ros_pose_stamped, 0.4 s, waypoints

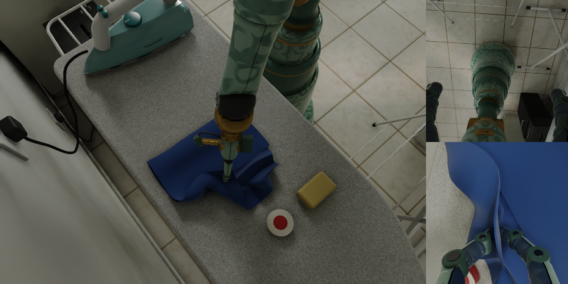R 277 -527 910, 39 -41 -82, -62 54 -57, 0, tips 0 -3 98, 0 3 98. L 357 -25 1144, 0 0 -100, 0 -100 0, 83, tips 0 50 96, 0 -49 97. Camera 383 -651 1533, -27 23 -94, 63 77 1
right_pose: {position: {x: 0.2770, y: -0.5269, z: 0.9103}, orientation: {x: -0.389, y: 0.872, z: -0.281, w: 0.098}}
right_gripper: {position: 0.0000}
right_thumb: {thumb_x: 0.0000, thumb_y: -0.0030, thumb_z: 0.0975}
right_index: {index_x: 0.0000, index_y: 0.0032, index_z: 0.0976}
left_pose: {position: {x: 0.3570, y: -0.0253, z: 1.1436}, orientation: {x: -1.000, y: 0.000, z: 0.001, w: 0.001}}
left_gripper: {position: 0.0832}
left_thumb: {thumb_x: 0.0000, thumb_y: 0.0497, thumb_z: 0.0964}
left_index: {index_x: 0.0000, index_y: -0.0493, index_z: 0.0967}

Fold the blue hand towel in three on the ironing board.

right_pose: {position: {x: 0.2569, y: -0.5319, z: 0.9268}, orientation: {x: -0.453, y: 0.841, z: -0.272, w: 0.118}}
right_thumb: {thumb_x: 0.0000, thumb_y: 0.0169, thumb_z: 0.0853}
right_index: {index_x: 0.0000, index_y: -0.0228, index_z: 0.0793}
left_pose: {position: {x: 0.3567, y: -0.0254, z: 1.1437}, orientation: {x: -1.000, y: 0.000, z: 0.001, w: 0.002}}
